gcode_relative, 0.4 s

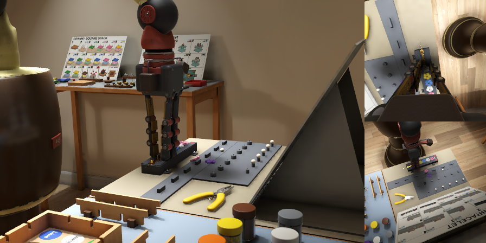R 507 -184 43, -1 0 -100, -88 47 0, 27. Camera 636 -1063 287, -9 97 -21, 100 9 -2

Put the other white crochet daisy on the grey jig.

G91 G1 X1.0 Y-0.4 Z8.0 A0.0 B0.0 C0.0 S27.7
